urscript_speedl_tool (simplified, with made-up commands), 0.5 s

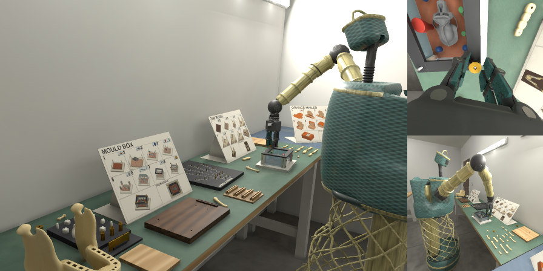R 445 520 2114, 1 100 0, -70 0 72, 31. Base. Camera 1487, 1 22 97, 100 -4 0

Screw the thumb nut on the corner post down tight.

speedl(in_tool([0.001, 0.000, 0.002, 0.01, 0.01, 0.75]), a=5)
rq_move(255)
set_base([0.000, 0.000, 0.000])
